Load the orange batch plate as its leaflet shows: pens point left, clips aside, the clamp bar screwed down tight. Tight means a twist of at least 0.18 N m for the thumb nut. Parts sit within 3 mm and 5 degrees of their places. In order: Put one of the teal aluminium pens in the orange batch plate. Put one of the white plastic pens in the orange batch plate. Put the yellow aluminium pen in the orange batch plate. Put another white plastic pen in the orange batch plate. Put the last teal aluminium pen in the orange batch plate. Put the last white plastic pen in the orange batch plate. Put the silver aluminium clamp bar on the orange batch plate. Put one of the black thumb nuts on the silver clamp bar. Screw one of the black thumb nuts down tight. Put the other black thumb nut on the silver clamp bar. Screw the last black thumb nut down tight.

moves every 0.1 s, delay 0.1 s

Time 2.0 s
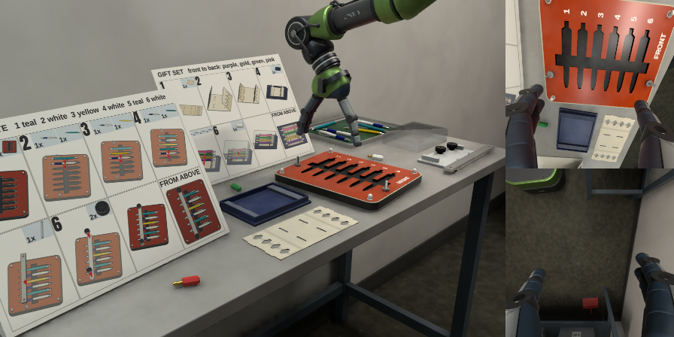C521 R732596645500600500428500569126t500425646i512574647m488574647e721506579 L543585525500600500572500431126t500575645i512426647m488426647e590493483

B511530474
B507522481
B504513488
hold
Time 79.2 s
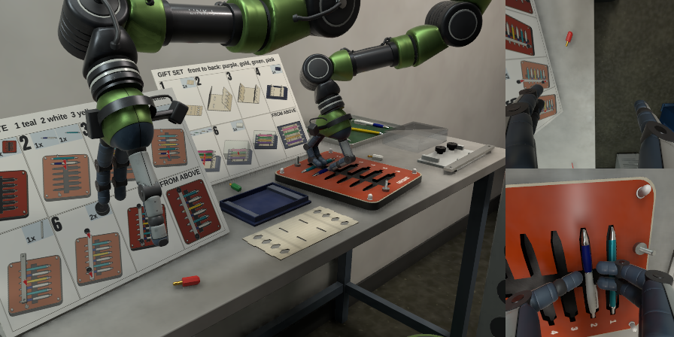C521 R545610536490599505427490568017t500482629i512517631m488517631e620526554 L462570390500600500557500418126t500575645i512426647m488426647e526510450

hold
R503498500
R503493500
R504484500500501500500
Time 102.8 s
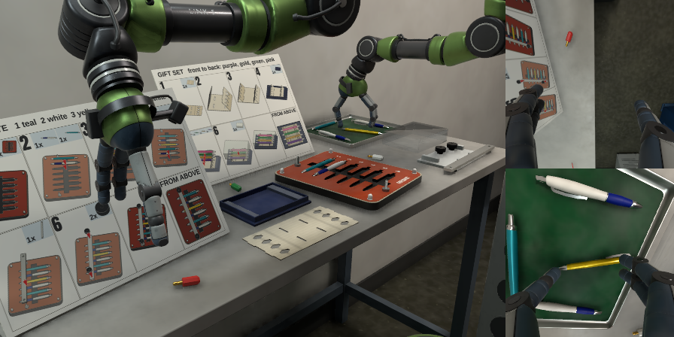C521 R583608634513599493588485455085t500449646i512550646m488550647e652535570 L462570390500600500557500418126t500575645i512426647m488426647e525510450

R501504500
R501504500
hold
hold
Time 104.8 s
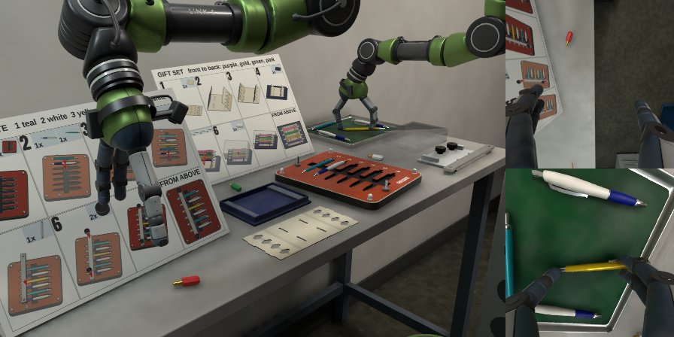C521 R584609634512599493588486455086t500447645i512551647m488550647e652535569 L462570390500600500557500418126t500575645i512426647m488426647e525510450

R515501493t500501500
R516501493
R516501493t500502500
R514501494
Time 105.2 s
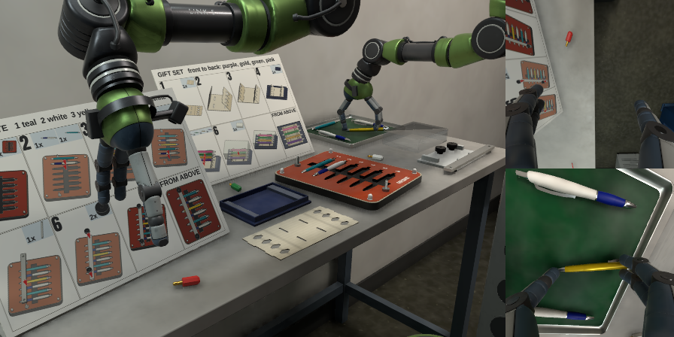C521 R587609632512599493588486455086t500447645i512550646m488550647e655536567 L462570390500600500557500418126t500575645i512426647m488426647e525510450

R512501495
Rt500502500
R505501498t500502501
Rt500502501
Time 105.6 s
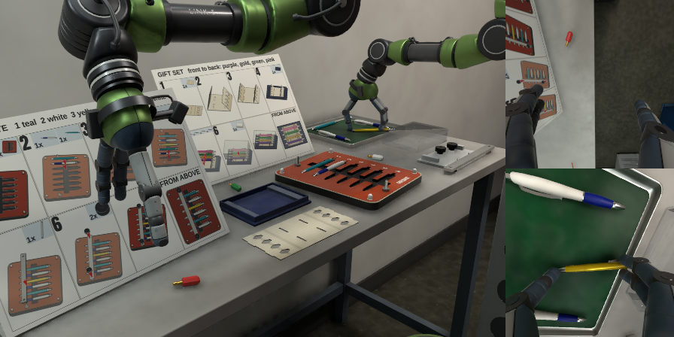C521 R591609630512599493588486455086t500448645i512550646m488550647e657536564 L462570390500600500557500418126t500575645i512426647m488426647e525510450

Rt500502501
hold
hold
Rt500502500
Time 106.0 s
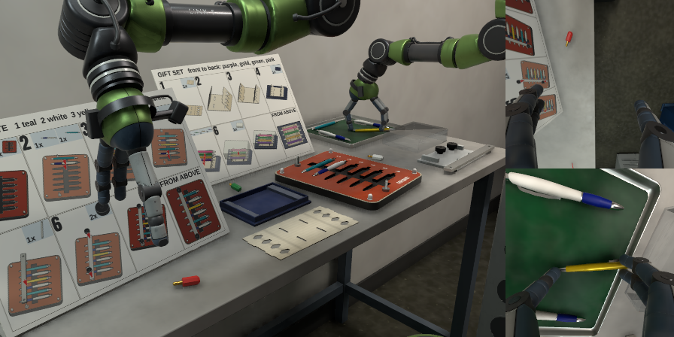C521 R591609630512599493588486455085t500448646i512550646m488550647e658536564 L462570390500600500557500418126t500575645i512426647m488426647e525510450

hold
R503501499i500500501
R503500499
R503499500
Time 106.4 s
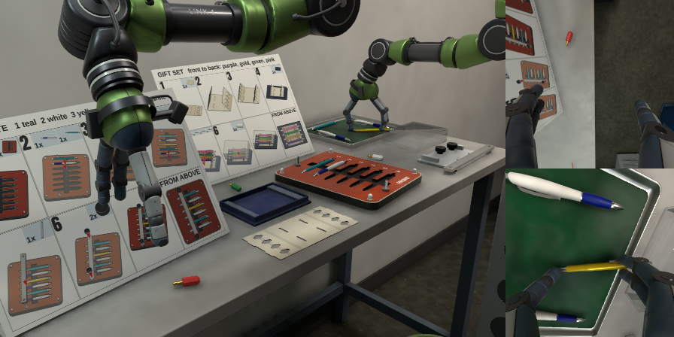C521 R591609630512599493588486455084t500449646i512550646m488550647e658536564 L462570390500600500557500418126t500575645i512426647m488426647e525510450

R502498500
R501496500
R501495500i500500499
R501492499t500499500
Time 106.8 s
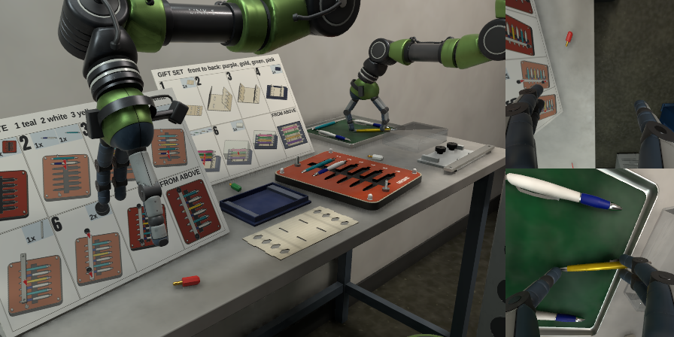C521 R591609630513599493588485455084t500450646i512550647m488550647e658536564 L462570390500600500557500418126t500575645i512426647m488426647e525510450

R501489500
R501489499500496501500
R502491499499488501500
R502494498498481502500
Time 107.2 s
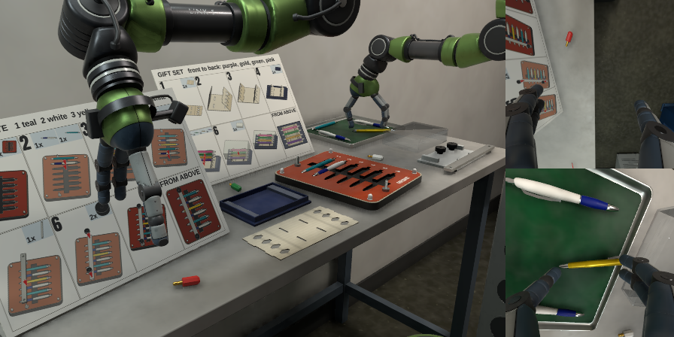C521 R591606630513599493589485456084t500449646i512550646m488550647e658536564 L462570390500600500557500418126t500575645i512426647m488426647e525510450

R501495499498476503500
R500495499498475503500
R501495501499474503500
R502496501500474502500
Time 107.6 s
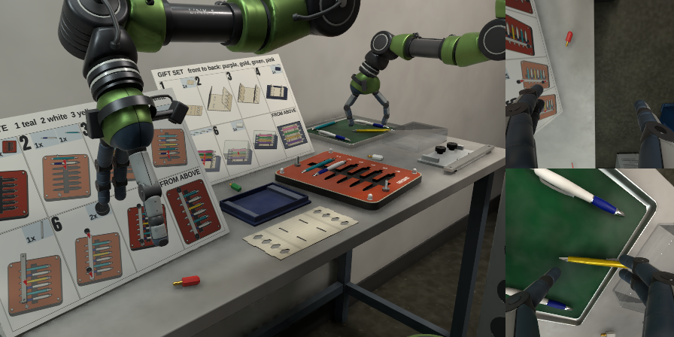C521 R591605630512599494596487477084t500449646i512550646m488550647e658536564 L462570390500600500557500418126t500575645i512426647m488426647e525510450

R502496501500473501500
R502497500499473500500
R502498500498474499500
R503500499497474499500
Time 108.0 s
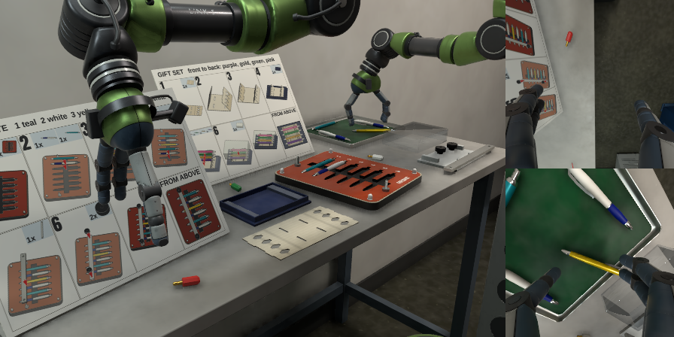C521 R591603630512599497599488505084t500449646i512550646m488550647e657536566 L462570390500600500557500418126t500575645i512426647m488426647e525510450

R503502498497474499500
R503502497496474500500
R503501497496474500500
R503501497496474500500
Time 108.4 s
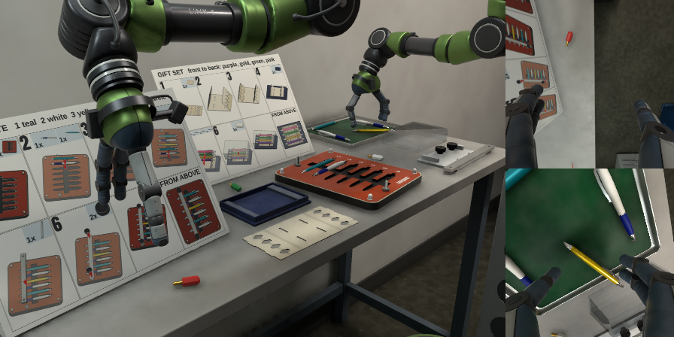C521 R592604629514599498594487533084t500449646i512550646m488550647e654535569 L462570390500600500557500418126t500575645i512426647m488426647e525510450

R502501499496474500500
R502502500497474500500
R502503501497474500500
R502504501497473500500
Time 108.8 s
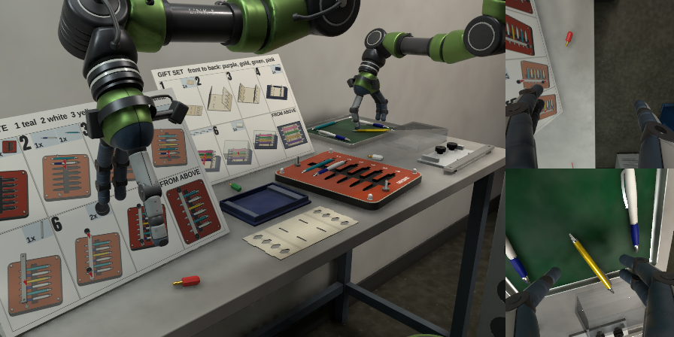C521 R592604629514599498581489558084t500449646i512550646m488550647e652535573 L462570390500600500557500418126t500575645i512426647m488426647e525510450

R503505500497473500500
R504505501498473500500
R505507501498474499500
R505506501498478499500
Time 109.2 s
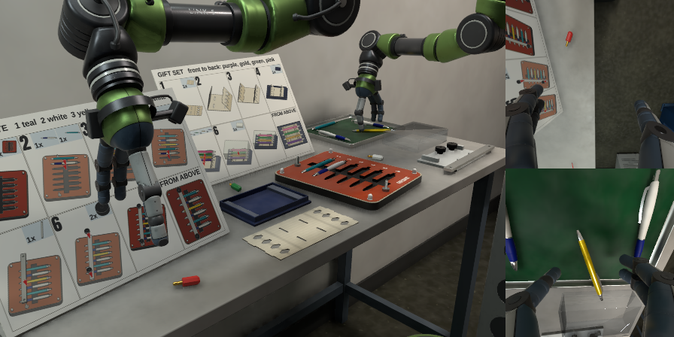C521 R593606629515599500561491579085t500449646i512550646m488550647e648534576 L462570390500600500557500418126t500575645i512426647m488426647e525510450

hold
hold
hold
hold
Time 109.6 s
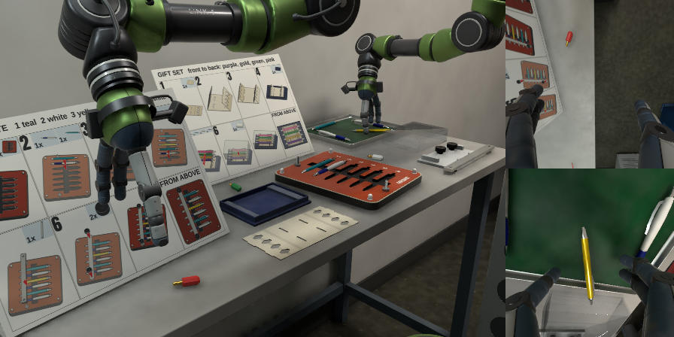C521 R594607629515599501545492589085t500449646i512550646m488550647e646533579 L462570390500600500557500418126t500575645i512426647m488426647e525510450

hold
hold
R503501499498501501500t500501500i500498500m500498500
R504501498495502503500t500509496i500489495m500490495
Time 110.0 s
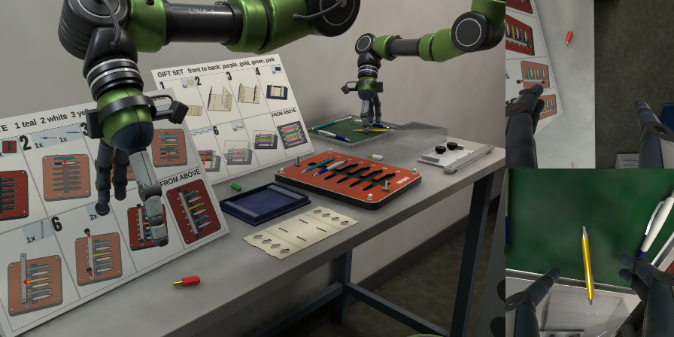C521 R594607629516599501544492589085t500449646i512550646m488550647e646533579 L462570390500600500557500418126t500575645i512426647m488426647e525510450

R504503498t500511492i500487491m500488492
R502505499t500513488i500486487m500487487
R502508499t500513487i500488488m500488488
R502510499t500512491i500489493m500489492
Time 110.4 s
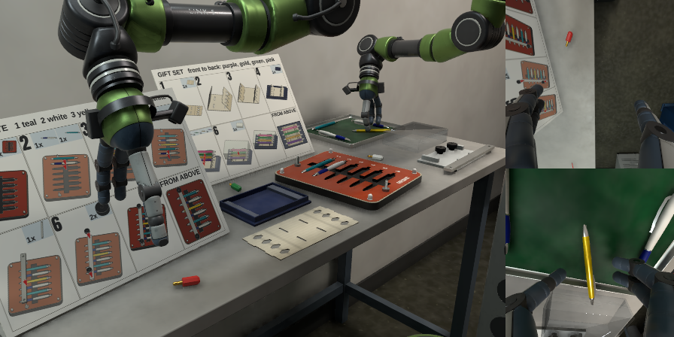C521 R594608629513599497546497589060t500460639i512537638m488537639e647533579 L462570390500600500557500418126t500575645i512426647m488426647e525510450

R502511499t500511495i500490497m500489496
R502511500t500509498i500489499m500491499
R501511500i500496500m500495500
R501510500t500505498i500497499m500497499
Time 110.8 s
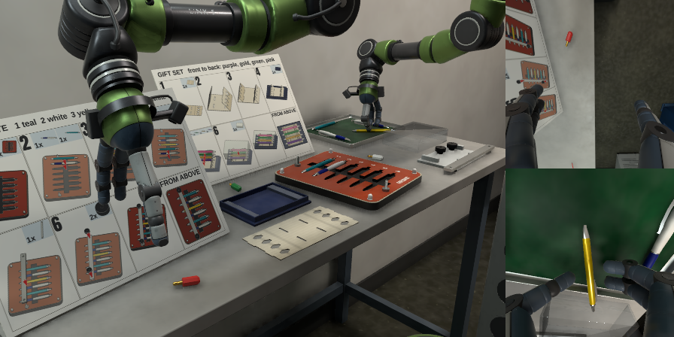C521 R594612629513599496546497589033t500474630i512524631m488524631e646533580 L462570390500600500557500418126t500575645i512426647m488426647e525510450

R501509500t500503500i500497500m500497500
R502508500t500504501i500495500m500495500
Rt500504501m500495500
Rt500504499i500497499m500497499
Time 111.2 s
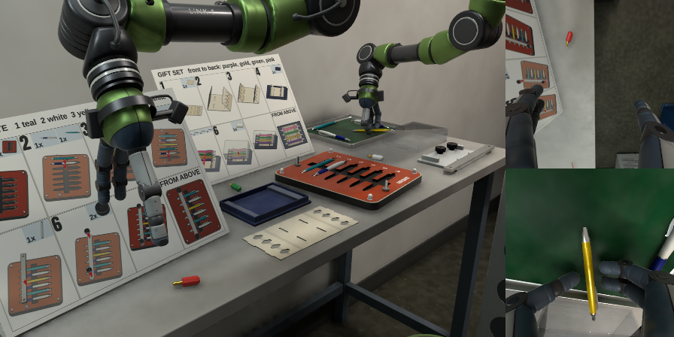C521 R594615629513599496546497589024t500479629i512519631m488520631e645532581 L462570390500600500557500418126t500575645i512426647m488426647e525510450

Rt500509495i500493497m500493497
Rt500500501i500499500m500499500
R501500500i500501501
Rt500496503
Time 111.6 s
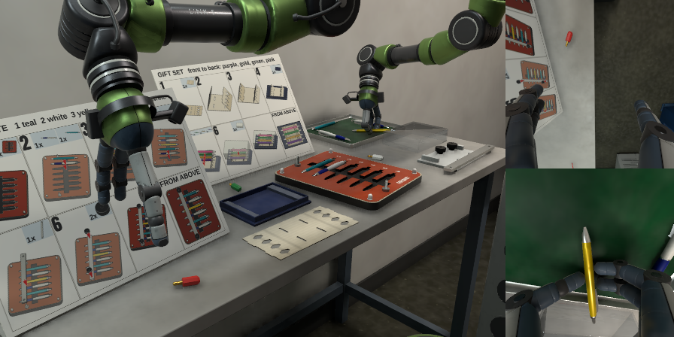C521 R595616629513599497546497589011t500486627i512514629m488515629e645532581 L462570390500600500557500418126t500575645i512426647m488426647e525510450

hold
Rt500503501i500496500m500496500
Rt500504501i500495500
Ri500495500m500495500
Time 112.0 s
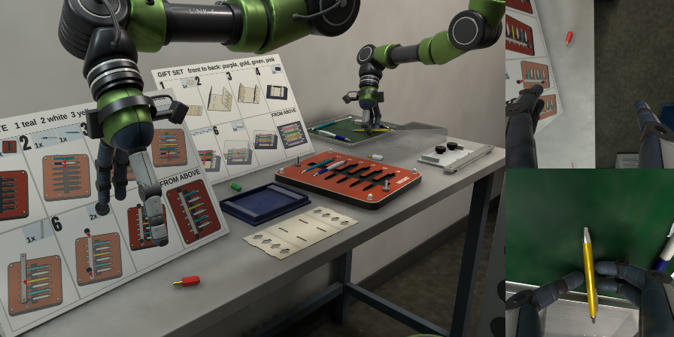C521 R594615629513599497546497589015t500484629i512516631m488516630e645532581 L462570390500600500557500418126t500575645i512426647m488426647e525510450

Rt500504500i500495500m500495500
Rt500501500i500499500m500500501
Rt500502499i500499499m500499499
Rt500503498i500498498
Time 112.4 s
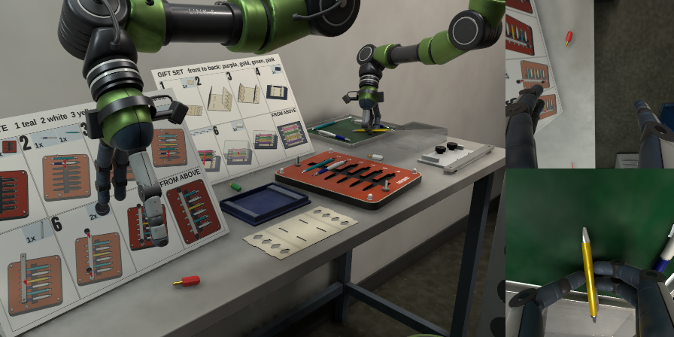C521 R594615629513599497546497589008t500487630i512512631m488512631e645532581 L462570389500600500557500418126t500575645i512426647m488426647e525510450

Rt500504498i500497498m500497498
Rt500503499
hold
hold
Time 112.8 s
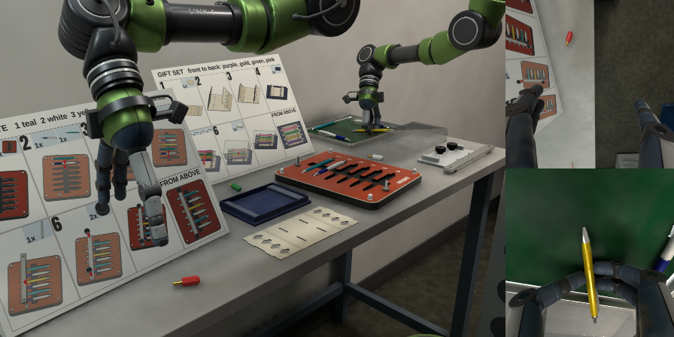C521 R594615629513599497546497589008t500488629i512512630m488512630e645532581 L462570390500600500557500418126t500575645i512426647m488426647e525510450

hold
hold
R501497501
R500493501
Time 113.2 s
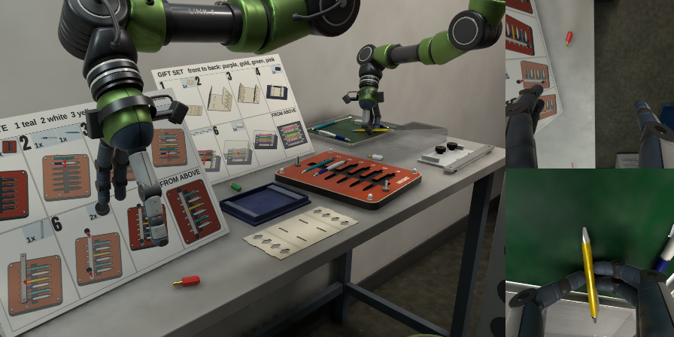C521 R594615629513599497546497589008t500488629i512512630m488512630e645532581 L462570390500600500557500418126t500575645i512426647m488426647e525510450

R499488502
R498484502
R499487501
hold
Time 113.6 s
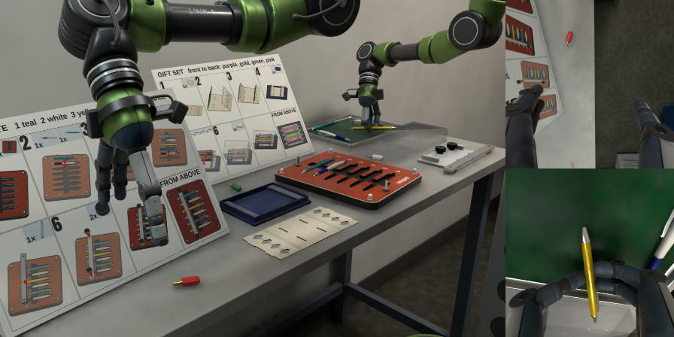C521 R594613629513599497546497589008t500488629i512512630m488512630e646532581 L462570390500600500557500418126t500575645i512426647m488426647e525510450

hold
hold
R501499500
hold
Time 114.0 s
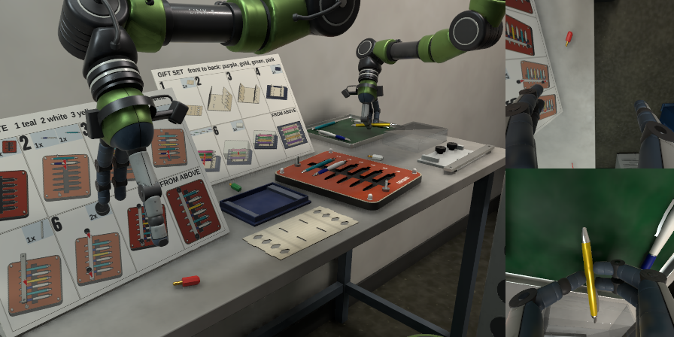C521 R594611629513599497546497589008t500488629i512512630m488512630e646532581 L462570390500600500557500418126t500575645i512426647m488426647e525510450

R501497499
R497490495500498501500
R492481489501495502500
R483475476502490503500
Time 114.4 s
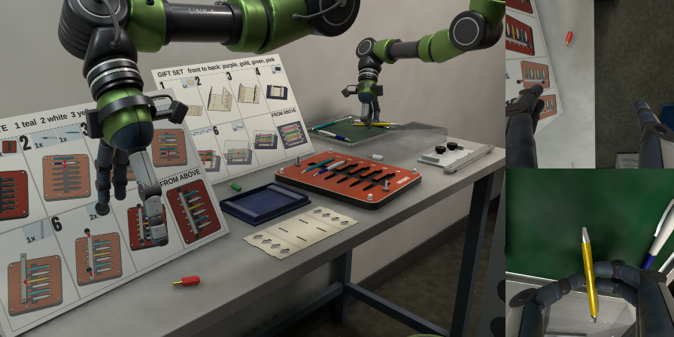C521 R593610629513599497546497589008t500488629i512512630m488512630e646532580 L462570390500600500557500418126t500575645i512426647m488426647e525510450

R475473463503485503500
R469477450503481503500
R467483441502478503500
R467488435501477503500
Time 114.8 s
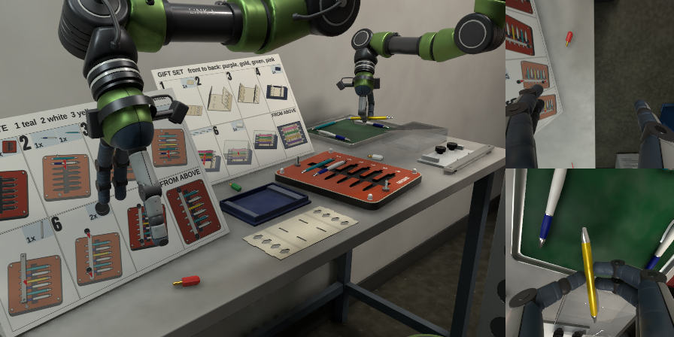C521 R586602620510599501533496594008t500488629i512512630m488512630e647534575 L462570390500600500557500418126t500575645i512426647m488426647e525510450

R470492432501477503500
R472496430500477503500
R474499428500476502500
R475501427500475502500
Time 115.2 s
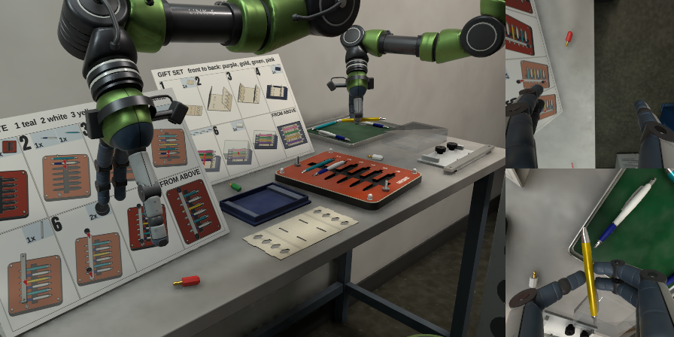C521 R576599600507600505509494599008t500488629i512512630m488512630e647535569 L462570390500600500557500418126t500575645i512426647m488426647e525510450

R475500427500475502500
R476500429500475503500
R475500431500475503500
R475502433500474503500
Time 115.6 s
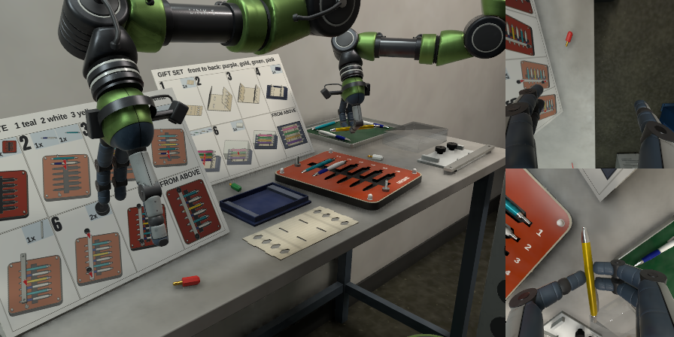C521 R567599577503600508483493598008t500488629i512512630m488512630e645535565 L462570390500600500557500418126t500575645i512426647m488426647e525510450

R475504433500474503500
R477507433501474503500
R481509432501474504500
R484512433501474504500
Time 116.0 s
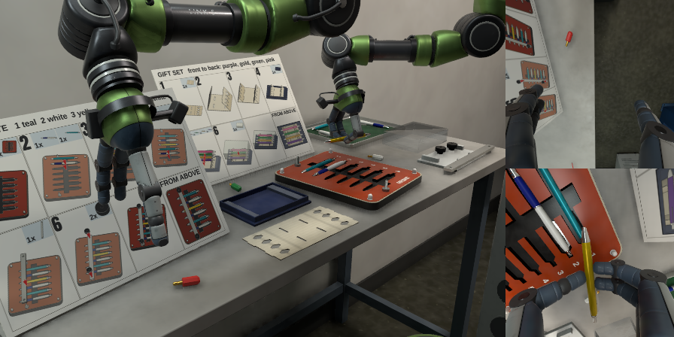C521 R559601556498600509457491590008t500488629i512512630m488512630e638533561 L462570390500600500557500418126t500575645i512426647m488426647e525510450

R487515437500475504500
R492518448500478503500
R495518460500483502500
R499513476500489501500
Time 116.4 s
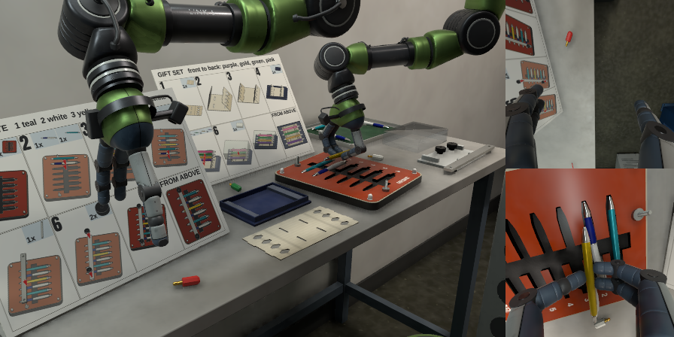C521 R554605537492599509435488575008t500488629i512512630m488512630e631531555 L462570390500600500557500418126t500575645i512426647m488426647e526510450

hold
hold
R501500499
hold
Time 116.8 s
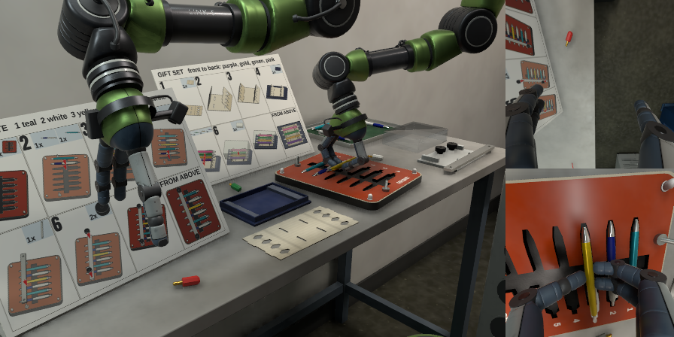C521 R553609531491599509428487568008t500488629i512512630m488512630e628530553 L462570390500600500557500418126t500575645i512426647m488426647e526510450

hold
hold
R500502499501500502500
R499504499502500503500
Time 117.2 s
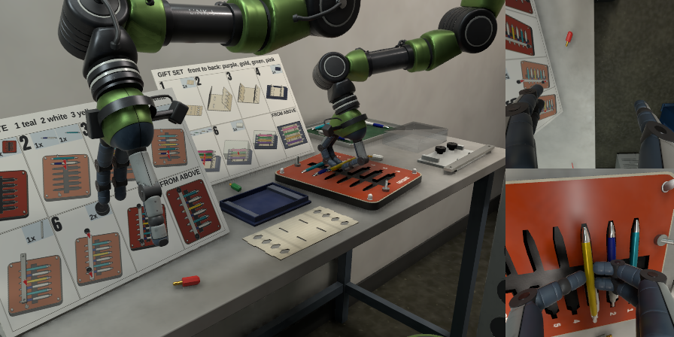C521 R553609530491599508428488568008t500488629i512512630m488512630e628530553 L462570390500600500557500418126t500575645i512426647m488426647e526510450

R499505499
R500505500
R501503501501500501500
hold
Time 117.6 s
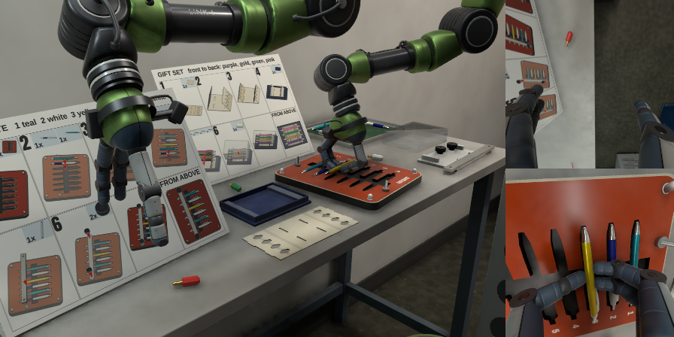C521 R552610530489599510428485568008t500488629i512512630m488512630e628530553 L462570390500600500557500418126t500575645i512426647m488426647e526510450

R501500500
hold
hold
Ri500498500
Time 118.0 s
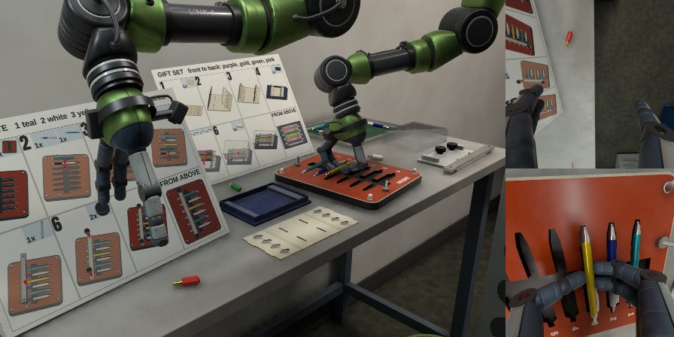C521 R552611530488599511428484568008t500488629i512512630m488512630e628530553 L462570390500600500557500418126t500575645i512426647m488426647e526510450

Rt500501500i500499500m500499500
Rt500499500i500501500m500501500
Rt500498500i500502500m500502500
Rt500496500i500504500m500504500
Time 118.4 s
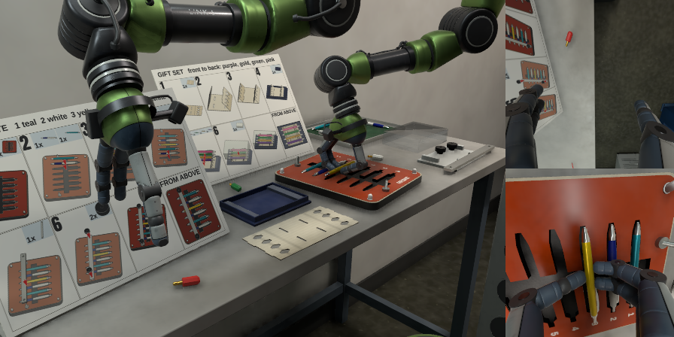C521 R552611530488599511428484568009t500487630i512512631m488513631e628530553 L462570390500600500557500418126t500575645i512426647m488426647e526510450

Rm500504500
Rt500497500m500503500
hold
hold
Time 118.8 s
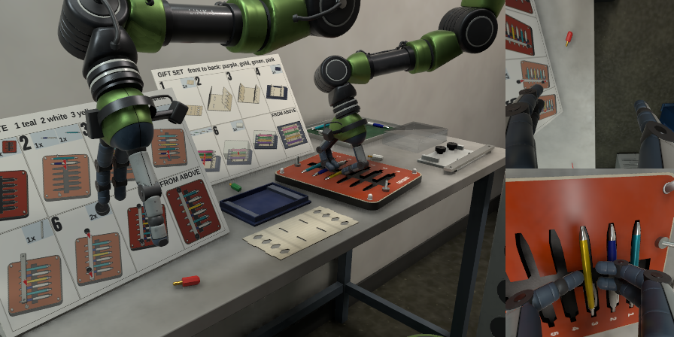C521 R552611530488599511428484568016t500483630i512516631m488516631e628530553 L462570390500600500557500418126t500575645i512426647m488426647e526510450

Rt500499500
hold
hold
hold
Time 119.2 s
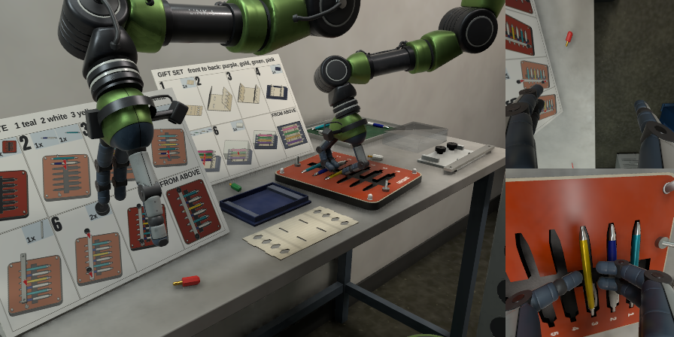C521 R552611530488599511428484568018t500482630i512516631m488517631e628530553 L462570390500600500557500418126t500575645i512426647m488426647e526510450

hold
hold
hold
R501495500
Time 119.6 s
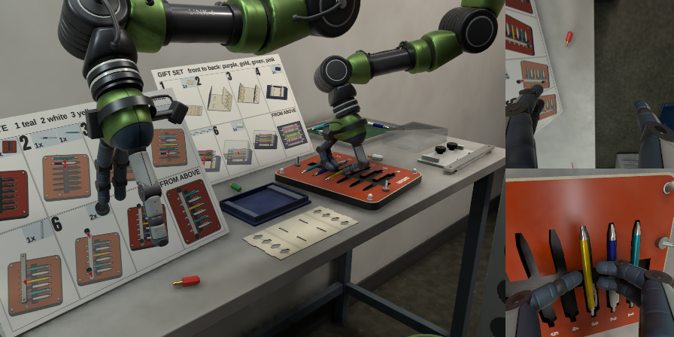C521 R552611530488599511428484568018t500482630i512516631m488517631e628530553 L462570390500600500557500418126t500575645i512426647m488426647e526510450

R501490499
R501482500500499500500
R502477504500498501500
R504473520502493503500
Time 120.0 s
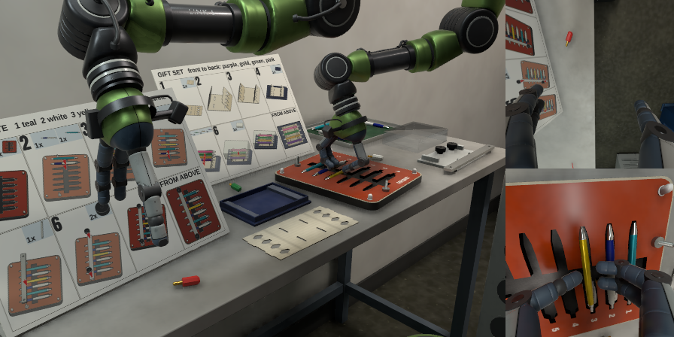C521 R552609530488599510428484568018t500482630i512516631m488517631e629530553 L462570390500600500557500418126t500575645i512426647m488426647e526510450

R506474538504489505500
R508479553506485507500
R507485561507483507500
R505491566507482508500
